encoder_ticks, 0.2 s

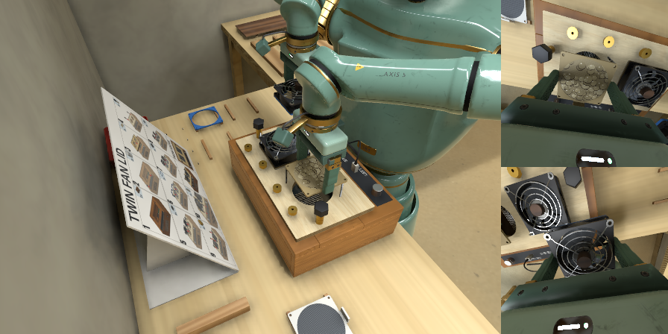R joints 150 35 -111 134 151 -85 129, 318 -120 205, 0 0 -100, -33 -95 0, 91. L joints 129 19 -107 100 144 -95 84, 459 47 172, 0 0 -100, -33 -94 0, 91. Torso joints 269. Base. Camera 844 323 660, -44 -55 -71, -74 67 -6
3752,2441,781,3567,3768,1081,3513,91,3511,2260,829,3184,3684,970,3001,91,269,0,0,2048

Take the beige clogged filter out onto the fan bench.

3753,2441,781,3568,3770,1080,3513,81,3530,2270,834,3180,3710,950,2996,81,269,0,0,2048
